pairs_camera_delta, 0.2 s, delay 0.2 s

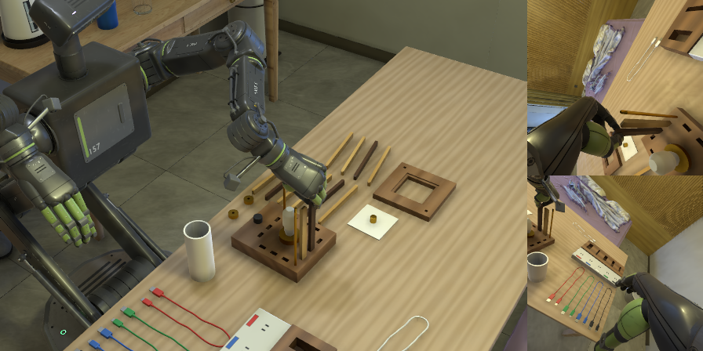R -353 80 1208, 3 77 64, 80 36 -47, 96, tips 15 -12 123, 21 106 124, 4 106 125, -13 107 122, -28 104 102. L 102 56 1414, 30 46 84, -79 -38 49, 0, tips 16 -38 123, 16 -56 124, 6 -44 66, -10 -41 58, -21 -40 53. Base. Camera 1128, -3 -77 -64

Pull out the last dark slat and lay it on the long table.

R: position x=+0 y=+0 z=+0 rotation rx=-0.1 ry=+0.0 rz=+0.0 | L: position x=+0 y=-10 z=-8 rotation rx=-0.1 ry=-0.1 rz=+0.0 thumb thumb_x=+1 thumb_y=-12 thumb_z=-4 index index_x=+2 index_y=+13 index_z=-5 middle middle_x=+0 middle_y=-1 middle_z=-3 ring ring_x=+0 ring_y=-1 ring_z=-2 little little_x=+0 little_y=-1 little_z=-2 | base forward=+0 left=+0 turn_left=+0.0
